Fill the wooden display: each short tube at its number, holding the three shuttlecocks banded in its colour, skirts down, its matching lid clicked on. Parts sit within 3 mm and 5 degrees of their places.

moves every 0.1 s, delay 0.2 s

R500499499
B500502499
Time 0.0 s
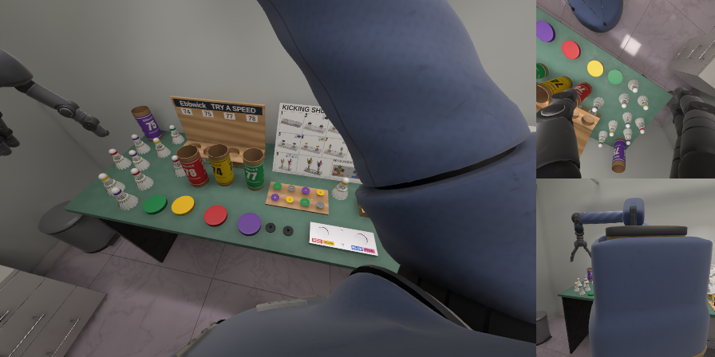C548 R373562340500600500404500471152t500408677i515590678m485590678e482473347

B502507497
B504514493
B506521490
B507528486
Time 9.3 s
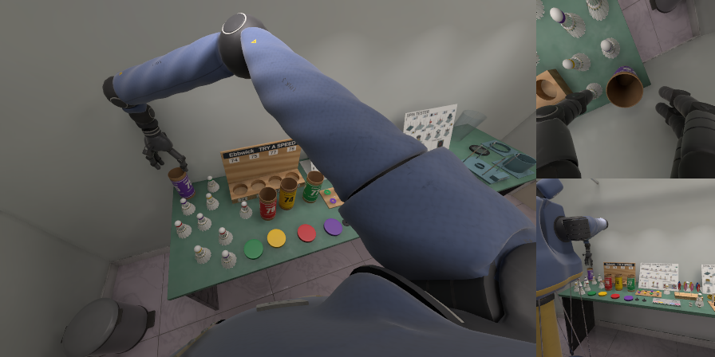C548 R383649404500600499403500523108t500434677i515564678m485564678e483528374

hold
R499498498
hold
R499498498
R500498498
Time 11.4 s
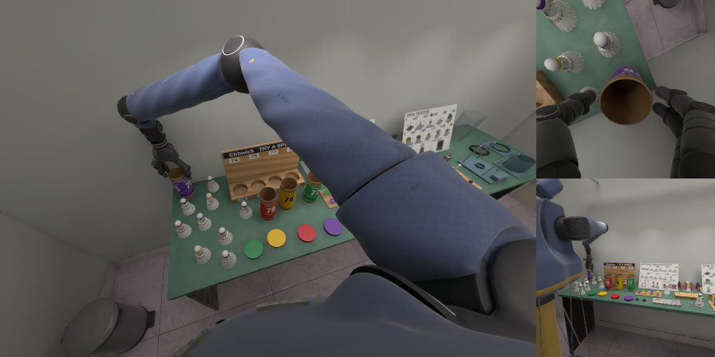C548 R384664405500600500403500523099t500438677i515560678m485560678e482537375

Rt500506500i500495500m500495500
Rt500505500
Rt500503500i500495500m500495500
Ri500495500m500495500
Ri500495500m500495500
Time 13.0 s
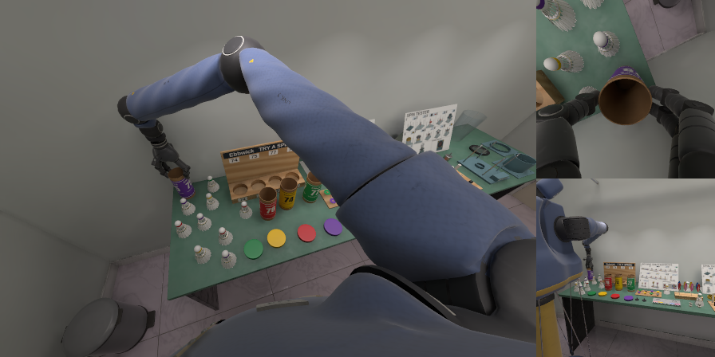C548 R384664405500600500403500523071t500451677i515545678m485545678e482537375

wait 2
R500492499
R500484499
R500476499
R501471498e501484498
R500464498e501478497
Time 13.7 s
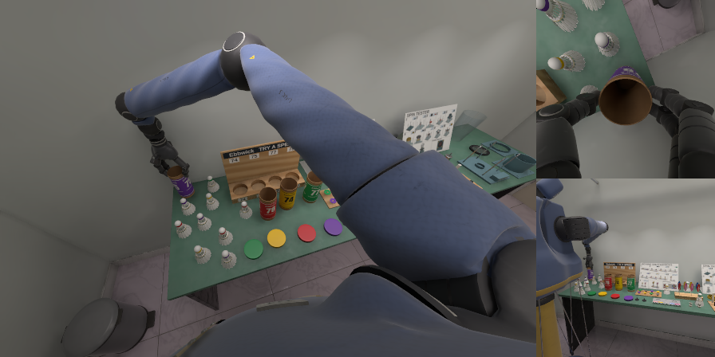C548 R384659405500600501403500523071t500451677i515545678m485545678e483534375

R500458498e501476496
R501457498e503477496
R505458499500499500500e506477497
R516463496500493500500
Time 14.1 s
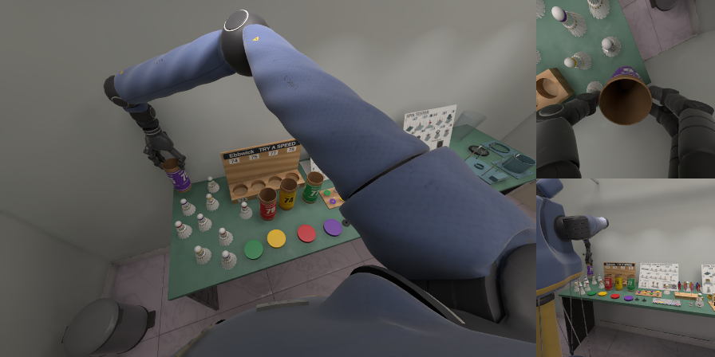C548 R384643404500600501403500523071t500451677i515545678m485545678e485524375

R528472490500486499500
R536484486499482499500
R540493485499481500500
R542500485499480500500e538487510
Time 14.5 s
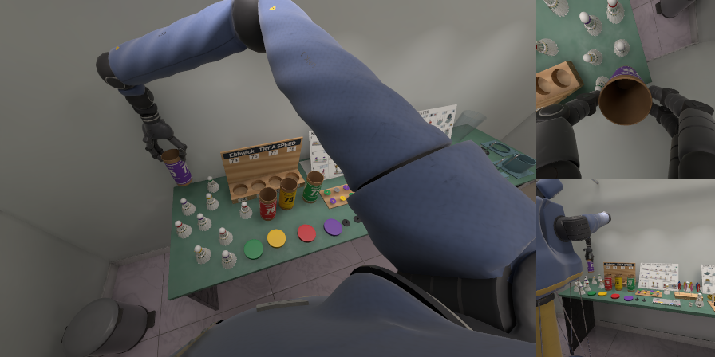C548 R394631401500600501400500506071t500451677i515545678m485545678e497512377

R541501486500480499500
R542501488500480499500
R543500491499481499500
R544500495499481499500e537490506
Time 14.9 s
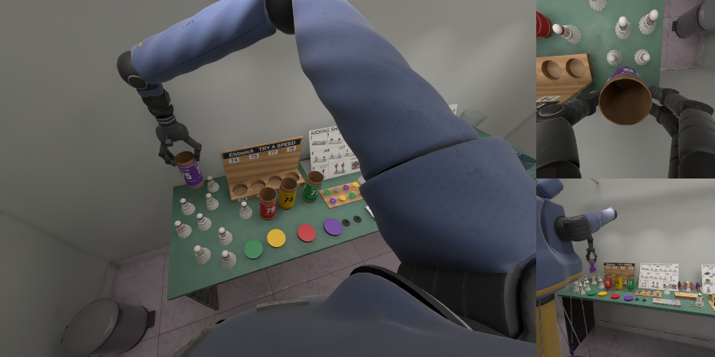C548 R411631396499600502403500477071t500451677i515545678m485545678e513506380

R544500497499481499500e536489504
R543501500499481500500e536491503
R542502503500481500500
R542502506500484499500
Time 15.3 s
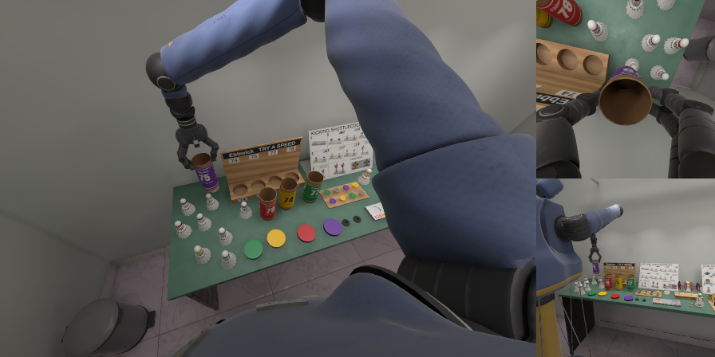C548 R429632395499600501413500451071t500451677i515545678m485545678e530501382

R542501509500487499500
R541501511e535497501
R541501513e535498501
R539501513e533501501
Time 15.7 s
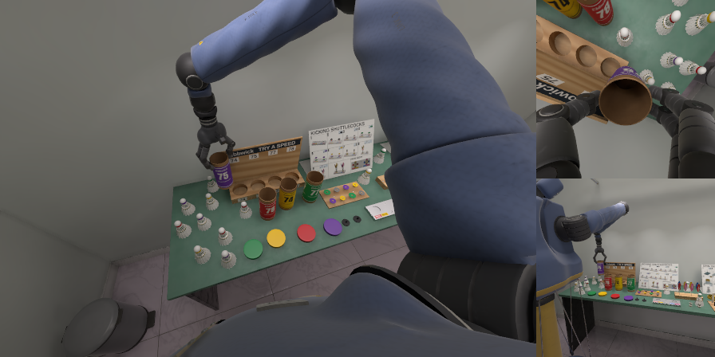C548 R447633398499600501423500436071t500451677i515545678m485545678e545498382

R540502514500500499500e534503500
R540501513e534503499
R541501514e535503498
R540506513e536511501
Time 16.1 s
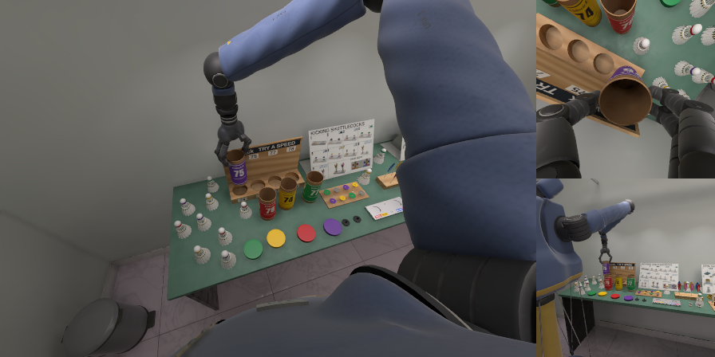C548 R464634404499600501423500436071t500451677i515545678m485545678e560498381

R536514512e536526505
R527521509e526529507
R516526505e513524507
R506524501e502517506
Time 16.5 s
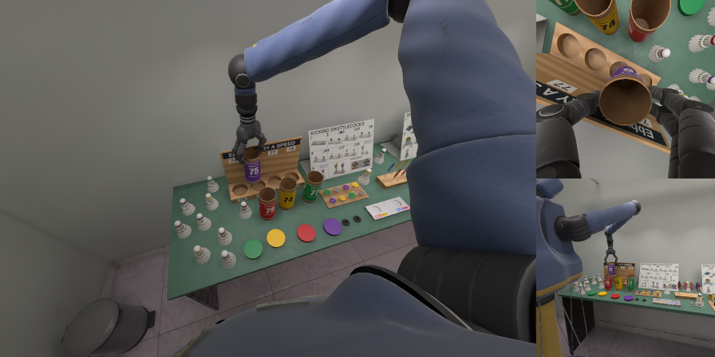C548 R479642410499600500423500436071t500451677i515545678m485545678e573506382

R502520499e500515505
R500515498e499513504
R500512499e499510504
hold
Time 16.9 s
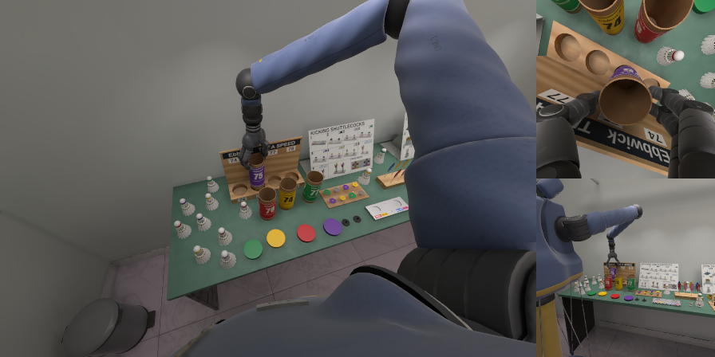C548 R481650410500600501423500436071t500451677i515545678m485545678e574511384

R500502499
hold
hold
hold
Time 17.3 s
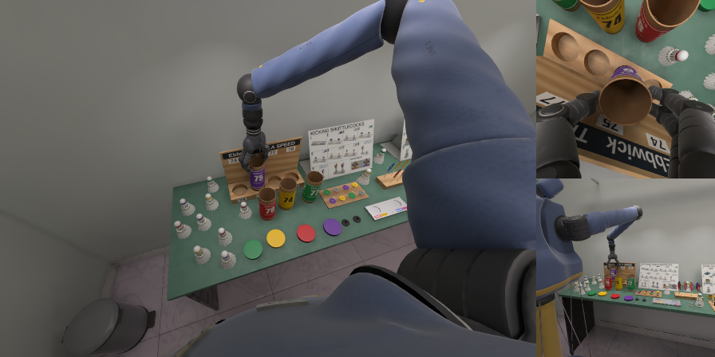C548 R481652410500600501423500436071t500451677i515545678m485545678e573513385

hold
R499499499
R499501500
R499503500
R499504500
R499504500
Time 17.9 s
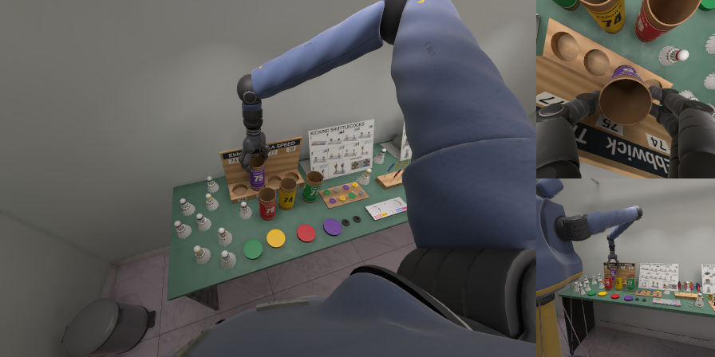C548 R481653411500600501423500436071t500451677i515545678m485545678e573514385

R499504499
R499504498
R499498499
R499498499
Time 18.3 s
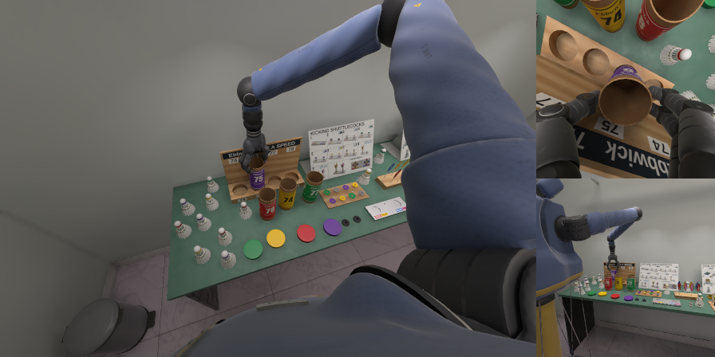C548 R481655411500600501423500436071t500451677i515545678m485544678e573515385

hold
hold
hold
hold
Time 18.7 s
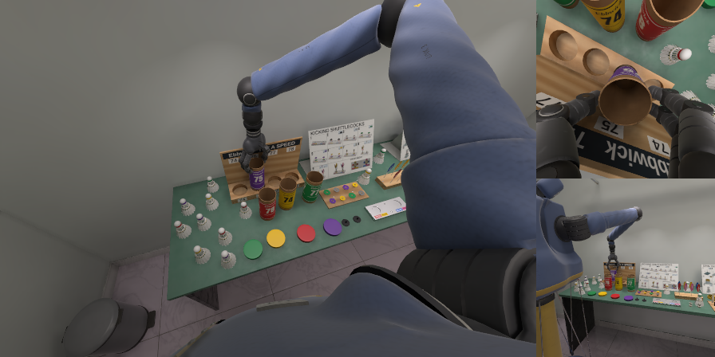C548 R481654411500600501423500436071t500451677i515545678m485545678e573515385

hold
R500498498
R501498498
hold
R501499498
R500500498
R500502498
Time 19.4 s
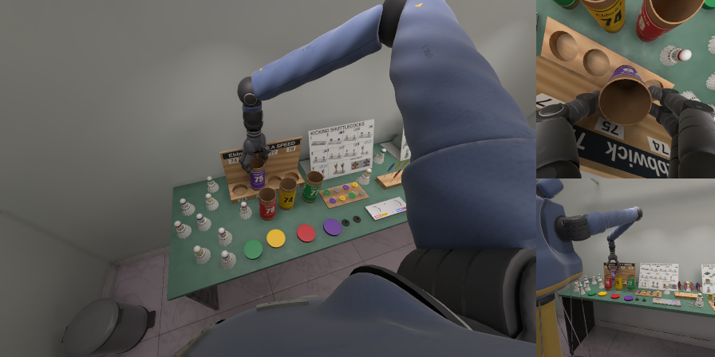C548 R481654411500600501423500436071t500451677i515545678m485545678e573515385

R499503499
R499504499
R499504499
R500504499
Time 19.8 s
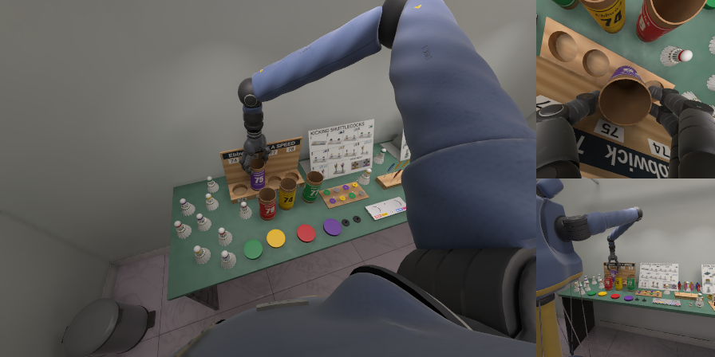C548 R481656411500600501423500436071t500451677i515545678m485545678e573516385

R500504499
R499504499
R499504499
R499504499
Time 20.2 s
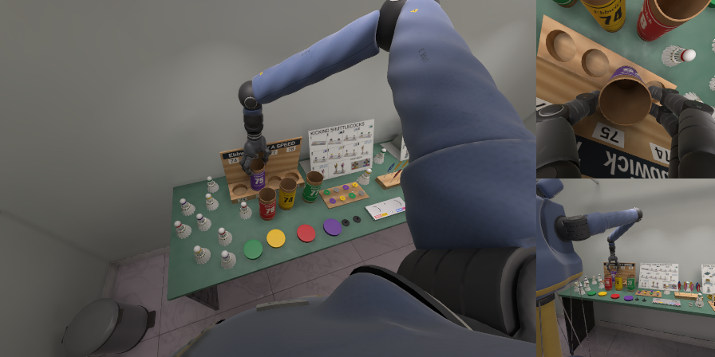C548 R482658411500600501423500436071t500451677i515545678m485545678e573518386

R499504499
R499503498
R500503498
R500504498
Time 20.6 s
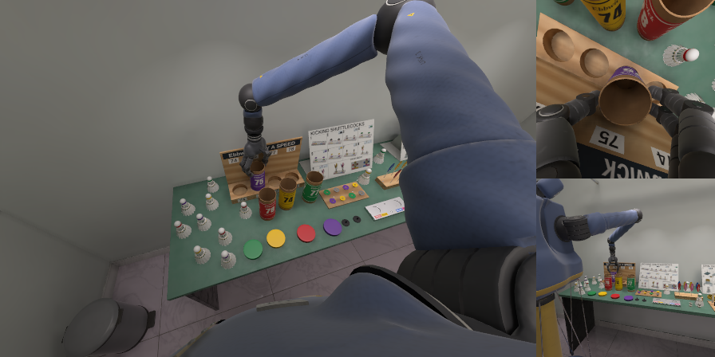C548 R481661411500600501423500436071t500451677i515545678m485545678e572519386

R499503499
R499502499
R500499498
hold
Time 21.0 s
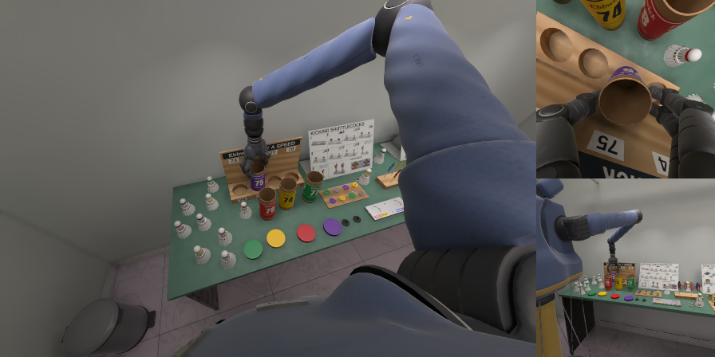C548 R481662411500600501423500436071t500451677i515545678m485545678e572520387

R499499499
hold
hold
hold
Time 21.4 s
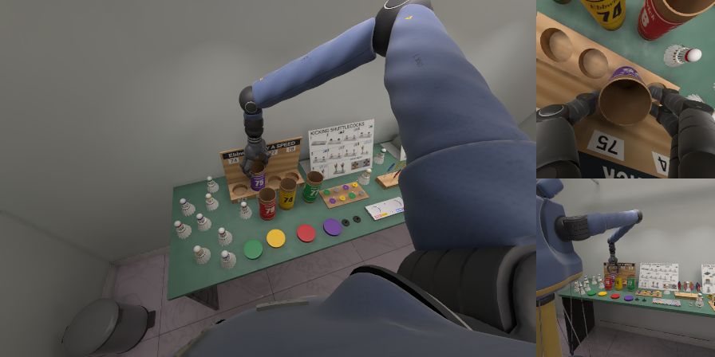C548 R481662411500600501423500436071t500451677i515545678m485545678e572520387

Rt500507500i500495500m500495500
Rt500501500i500499500m500499500
Rt500499500i500501500m500501500
Rt500498500i500503500m500502500
Rt500497500i500504500m500504500
Rt500494500i500508500m500508500
Rt500494500m500508500
Rt500497500
hold
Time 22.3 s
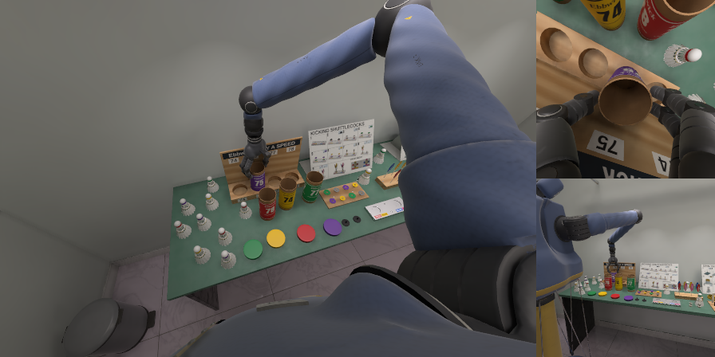C548 R481662411500600501423500436085t500445677i515552678m485552678e572520387

Rm500501500
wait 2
R499490499
R499480499
R500470499
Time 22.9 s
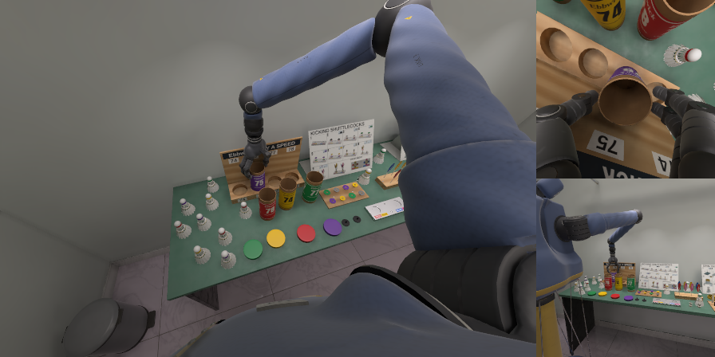C548 R481660411500600501423500436088t500444677i515554678m485555678e573519386

R504466497
R517465495e522481490
R532469492500499500500t500496500i500505500m500504500e536482486
R546480489501498502500t500495500i500506500m500506500e552490482
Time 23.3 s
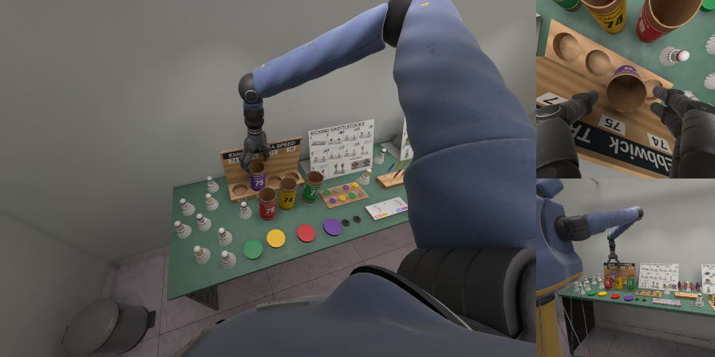C548 R485648410500600501423500436088t500444677i515554678m485555678e579512383

R553491487502496503500t500495500m500505500e563499479
R556498486503494504500e568506476
R555499486504493505500e570510472
R553498487505493505500e571512467
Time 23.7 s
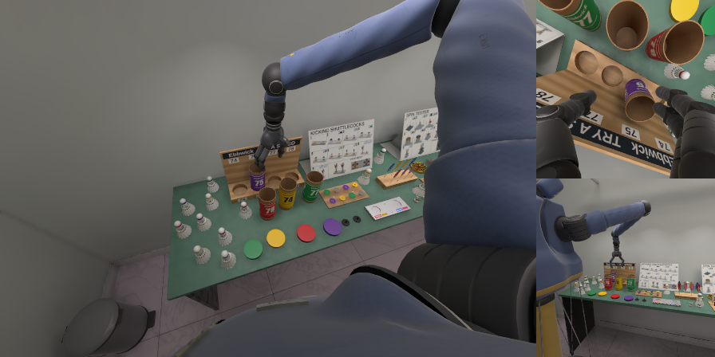C548 R508643405494600505428499431098t500439677i515559678m485560678e603510374

R553498488504493505500e571517462
R552498489504493505500e569521458
R550499489504493505500e566524455
R547500489504493504500e560526454
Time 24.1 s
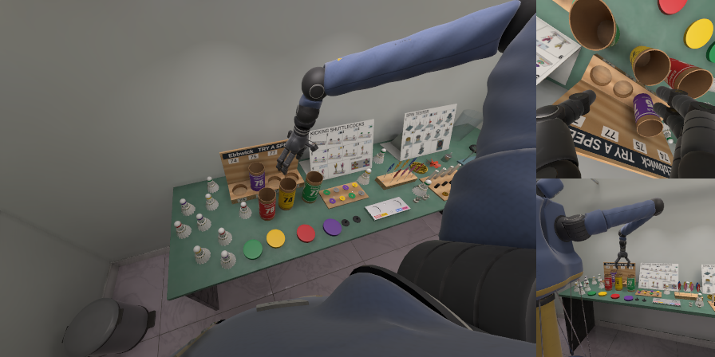C548 R527643401486599510435499424098t500439677i515560678m485560678e632515358

R541502491504494504500e552528456
R534505493503496503500e543532462
R528508495502497502500e534534470
R520512497e523533480
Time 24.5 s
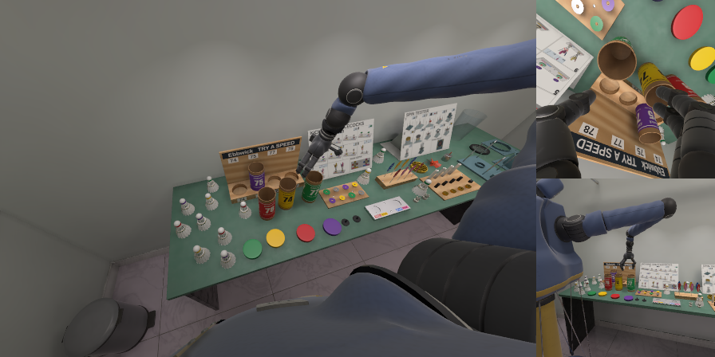C548 R546644398479597514442499419098t500439677i515560678m485560678e654526340

R512512499e513525489
R505509499
R501502499
hold
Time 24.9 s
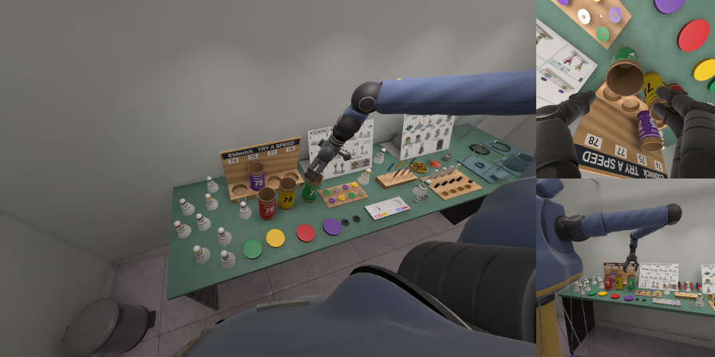C548 R550649397478597514443499418098t500439677i515560678m485560678e659536335

hold
R500501498
R501505498e504510497
R501508498e504514497
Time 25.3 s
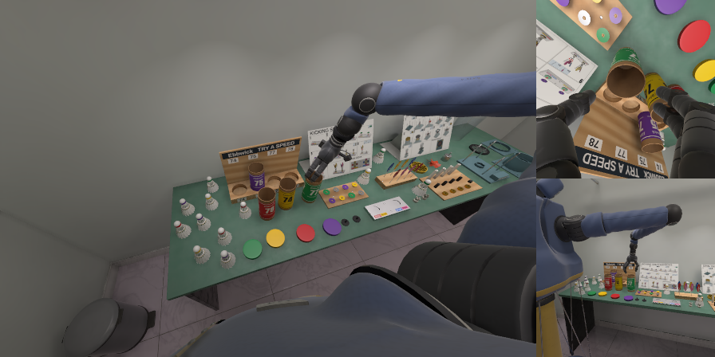C548 R551650397478597514443499418098t500439677i515560678m485560678e660536335

R501510498e505513497
R501512497
R501515496
R501515497
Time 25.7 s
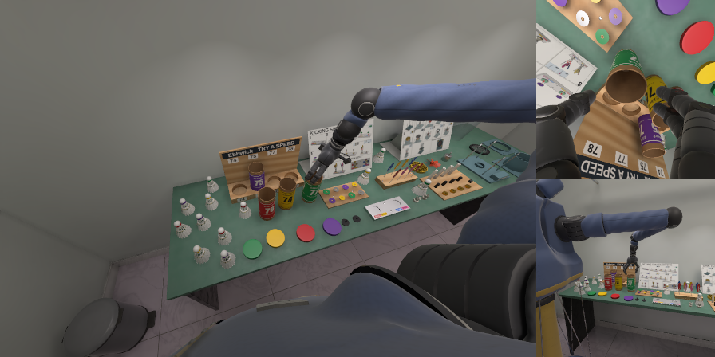C548 R552656397478597514443499418098t500439677i515560678m485560678e660542334

R500511498
R500508499e503512497
R499507499
R499506499
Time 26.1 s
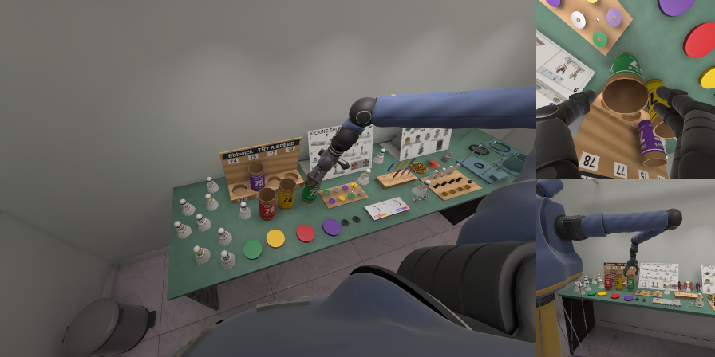C548 R552660396478597514443499418098t500439677i515560678m485560678e661544335

R499502499501500500500
R499501499
hold
hold
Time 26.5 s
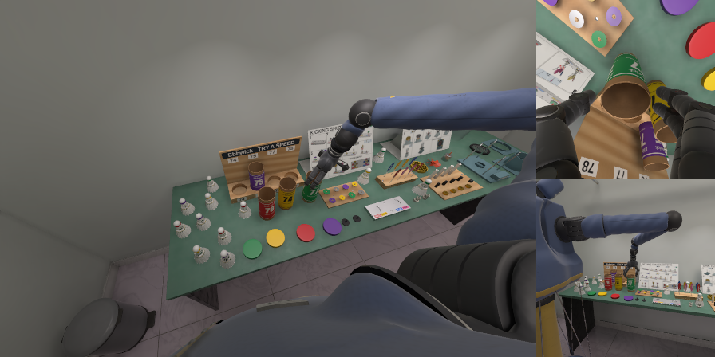C548 R552662397478596515443500418098t500439677i515560678m485560678e661545335

Rt500506500i500496500m500496500
Ri500495500m500495500
Ri500495500m500495500
Ri500495500m500495500
Ri500495500m500495500
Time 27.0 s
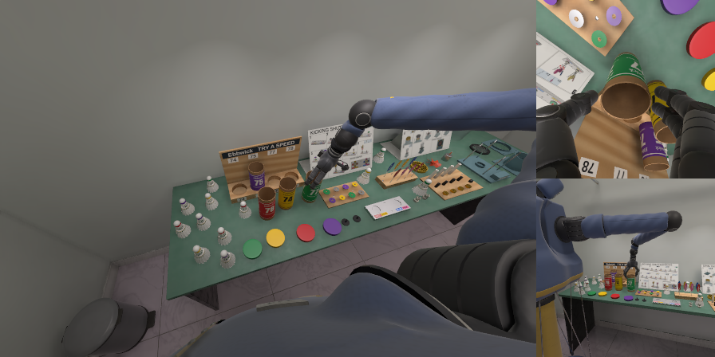C548 R552662397478596515443500418088t500444677i515555678m485555678e661545335

Rt500501500i500495500m500495500
Rt500504500i500495500m500495500
Ri500495500m500495500
Rt500505500i500495500m500495500
Rt500505500i500495500m500495500
Rt500505500i500495500m500495500
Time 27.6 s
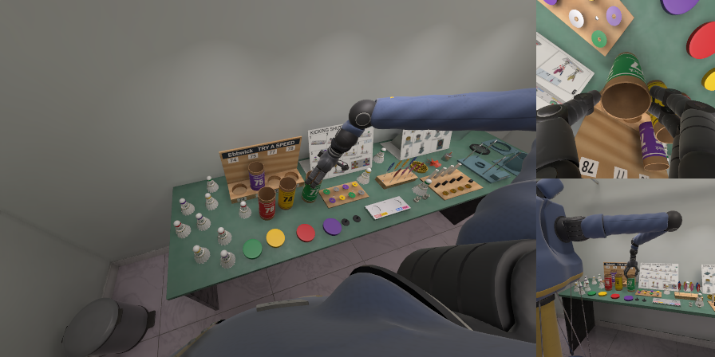C548 R552662397478596515443500418075t500449677i515547678m485547678e661545335

Rt500500499i500499500m500499500
Rt500504500i500497500m500497500
Rt500508499i500495499m500495499
Rt500512499i500493499m500493499
Rt500510499m500492499
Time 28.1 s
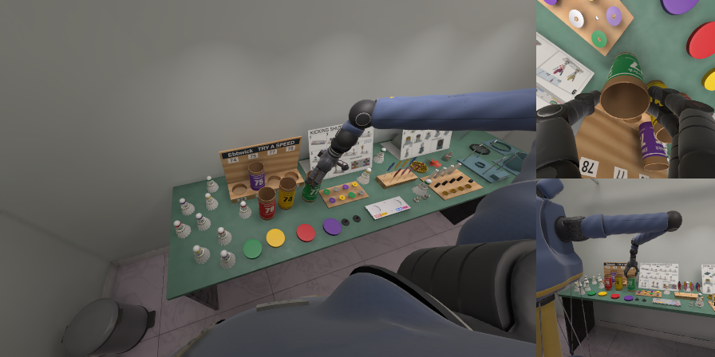C548 R552662397478596515443500418073t500450677i515545678m485546678e661545335

Rt500511499i500491499m500491499
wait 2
R499491498
R499483498
R499476499
R498473500500499500500
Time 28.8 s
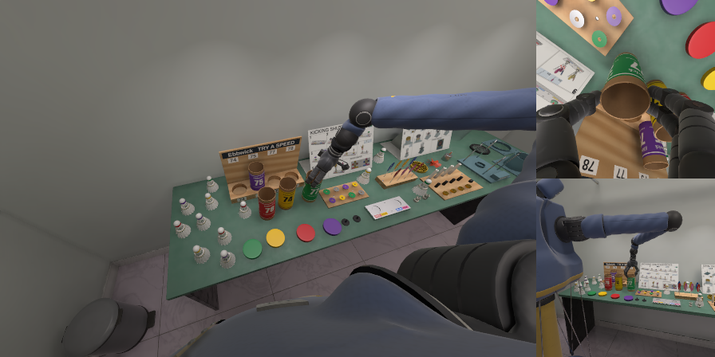C548 R552659396478596515443500418072t500451676i515545678m485545678e661544334

R493470505
R486469512
R477478521
R471489527e474486531
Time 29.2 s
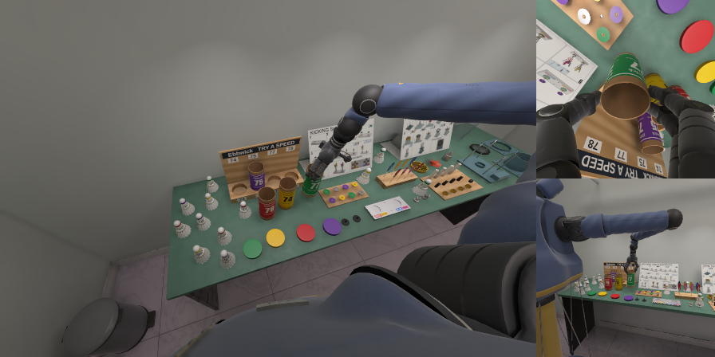C548 R549647399478596515443500418072t500451676i515545678m485545678e660541335

R469496529500499500500e471487532
R469496528500499500500
R467497525
R463496522501499500500
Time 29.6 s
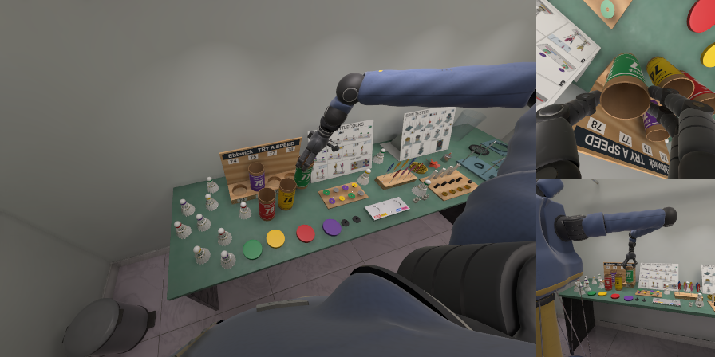C548 R538646411478597514444499417072t500451676i515545678m485545678e648536349

R460498515
R458498509e468494526
R461498502e472495521
R465498498e476497517
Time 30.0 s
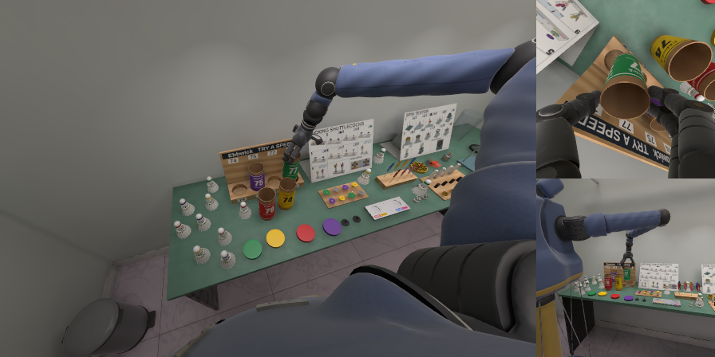C548 R522645419478597514445499417072t500451676i515545678m485545678e634533361

R472499496500499501500e481500513
R476499496
R482502496
R487506497
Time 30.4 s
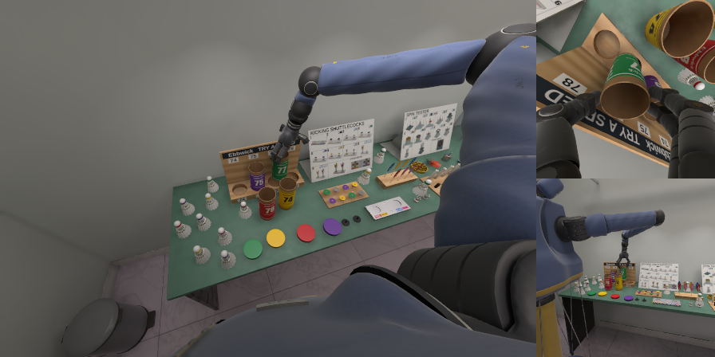C548 R508645418477596514446499416071t500451676i515545678m485545678e625531368

R492507498
R496506498
R498505498
R499504499
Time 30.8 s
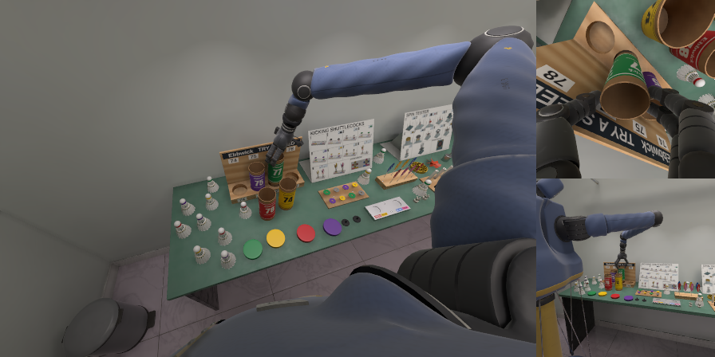C548 R506649418477596513446499416071t500451676i515545678m485545678e622533370

R499502499
hold
hold
hold
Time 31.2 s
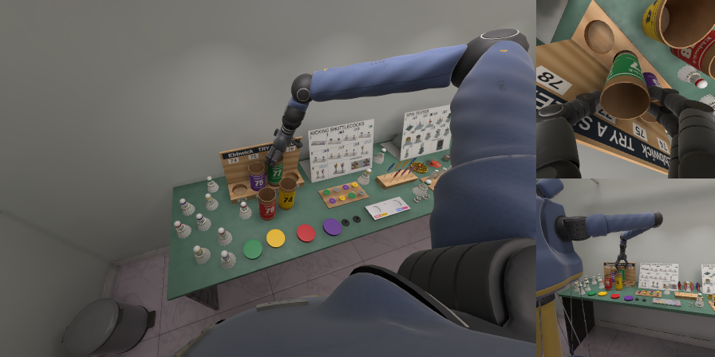C548 R506650418477596514446499416071t500451676i515545678m485545678e622534370

R500500498
R501501499
R501501499
R500501499
R500503499
R500504499
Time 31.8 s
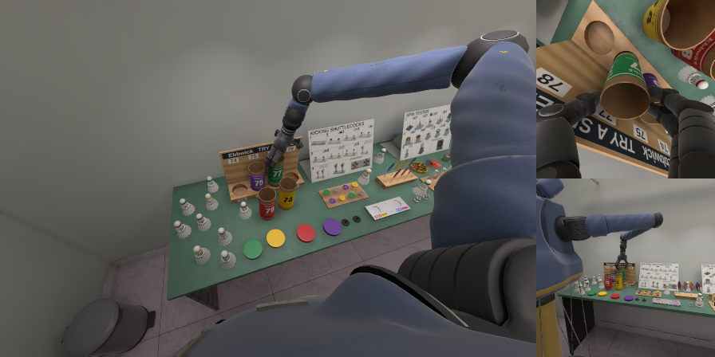C548 R506651418477596514446499416071t500451676i515545678m485545678e622534370

R500504498
R500504498
R500504498
R499504499
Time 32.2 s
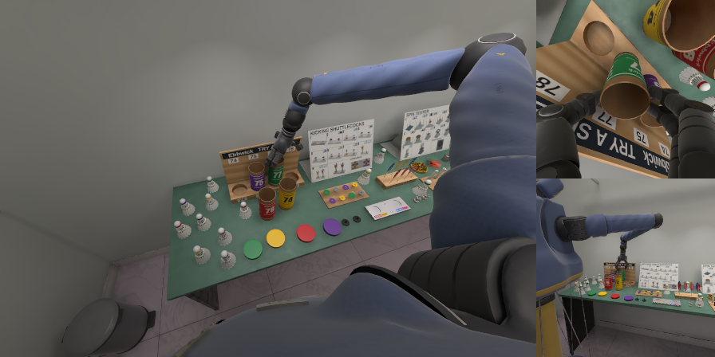C548 R506653418477596513446499416071t500451676i515545678m485545678e622536370

R499504499
R499504499
R500504499
R500504499
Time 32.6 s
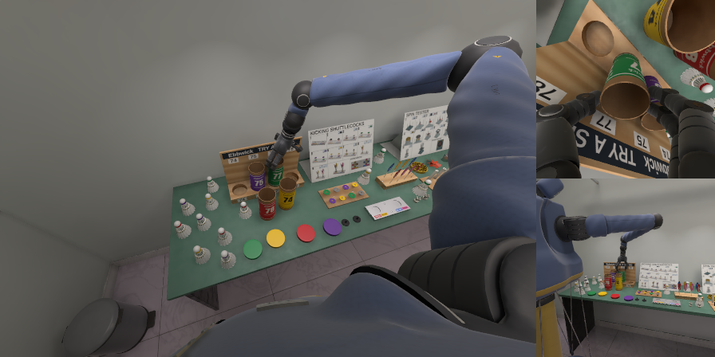C548 R506656418477596514446499416071t500451676i515545678m485545678e622537371

R499503498
R499503498e498500501
R499503499e498500501
R499503499
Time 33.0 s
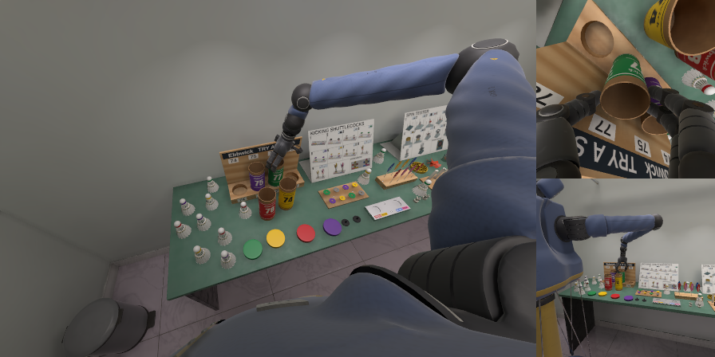C548 R506658418477596514446499416071t500451676i515545678m485545678e621538371

R499504499
R500503499
R499502499
R499502498
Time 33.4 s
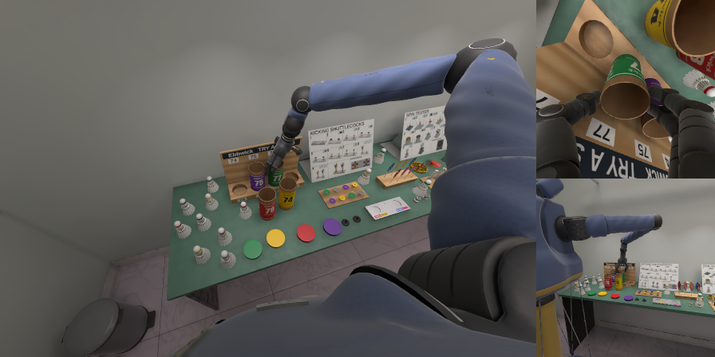C548 R506660418477596514446499416071t500451676i515545678m485545678e621538371

R500498499
hold
hold
hold
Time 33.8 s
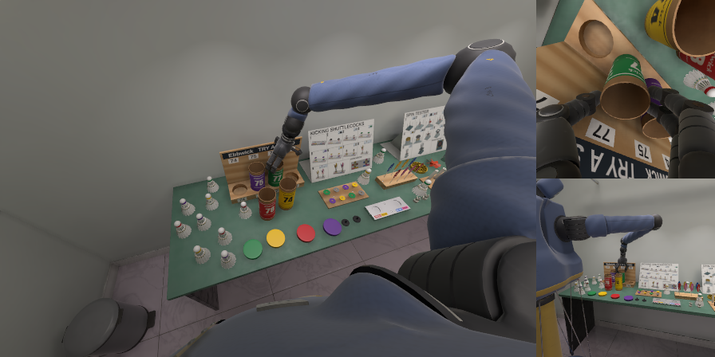C548 R506660418477596514446499416071t500451676i515545678m485545678e621538371

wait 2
R499499498t500507499i500495499m500494499
Rt500502500i500499500m500499500
Rt500499500i500501500m500501500
Rt500498500i500502500m500502500
Rt500496500i500504500m500503500
Rt500495500i500507500m500506500
Rm500506500
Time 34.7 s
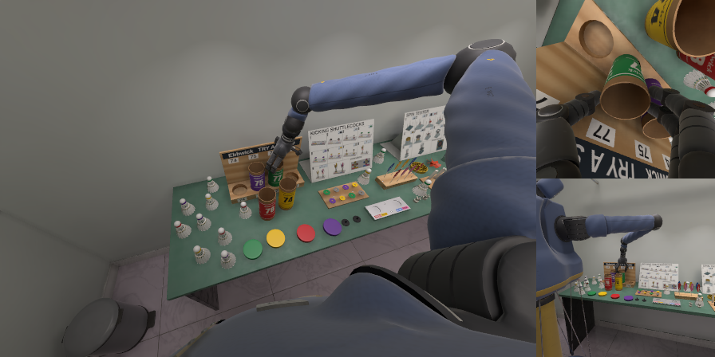C548 R506660418477596514446499416075t500449676i515547678m485547678e621538371

Rt500499500i500504500
Rm500502500
hold
hold
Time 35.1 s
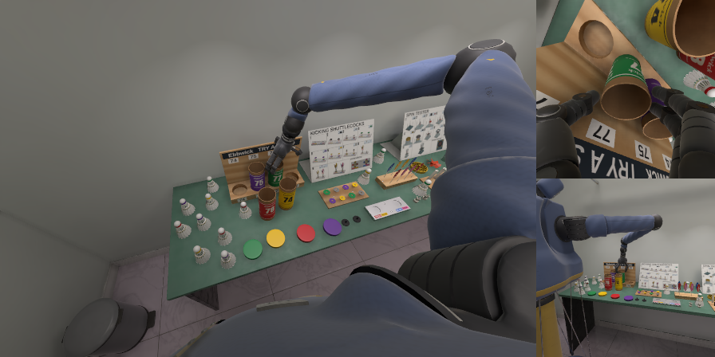C548 R506660418477596514446499416085t500445676i515553678m485553678e621538371

R499489499
R499479499
R498471498
R497469494t500496500i500504500m500504500
R495471479t500495500i500506500m500506500e503486496
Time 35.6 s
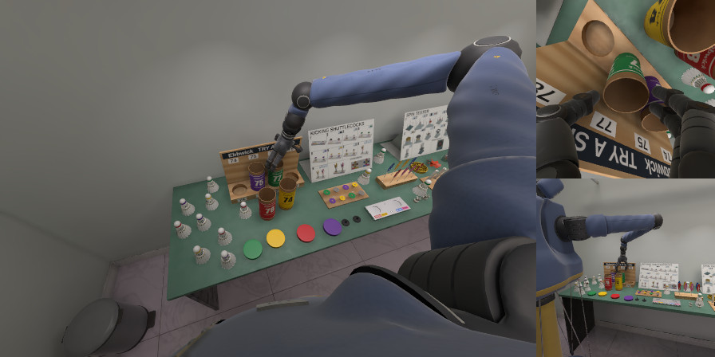C548 R506652418477596514446499416085t500445676i515553678m485553678e622536370

R491476462t500495500e504487495
R489485451500498499500e502493497
R488493447500497499500e500498499
R486496446500496500500e497498501
